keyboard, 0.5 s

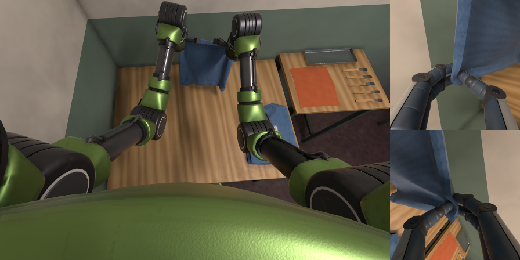R 158 598 619, 6 63 78, 19 -77 61, 0, tips 0 -12 145, 12 4 148, -12 5 147. L -51 597 653, 11 63 76, -13 77 -62, 0, tips 0 12 145, 12 -5 148, -12 -6 147. Base. Camera 980, 0 94 35, 100 0 0

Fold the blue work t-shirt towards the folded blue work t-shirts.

R> d22 r19 w53 k1 q6 l1 L> d21 r18 w29 k1 q6 x1
